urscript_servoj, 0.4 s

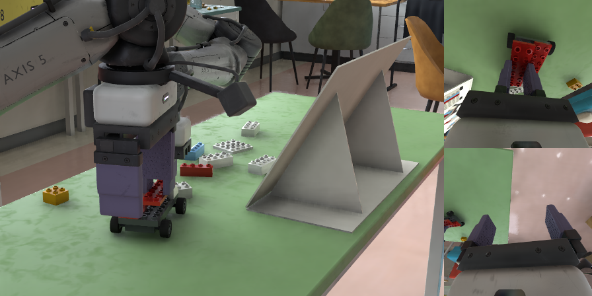R joints 27 61 -18 123 74 -114 41, 401 -382 921, 0 0 -100, 0 -100 0, 94. L joints 59 19 -93 123 59 -94 14, 304 5 777, 0 0 -100, -100 -2 0, 25. Torso joints 269. Base. Camera 602 -987 1151, -19 94 -29, 98 20 2
servoj([0.4731, 1.0577, -0.3056, 2.1465, 1.2846, -1.9900, 0.7130]) # right
rq_move(0) # right
servoj([1.0350, 0.3370, -1.6238, 2.1460, 1.0214, -1.6493, 0.2442]) # left
rq_move(188) # left
set_torso([0.269])
set_base([0.000, 0.000, 0.0000])

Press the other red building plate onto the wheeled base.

servoj([1.0266, 0.3403, -1.6317, 2.1445, 1.0082, -1.6432, 0.2432]) # left
rq_move(215) # left
set_base([0.000, 0.000, 0.0001])
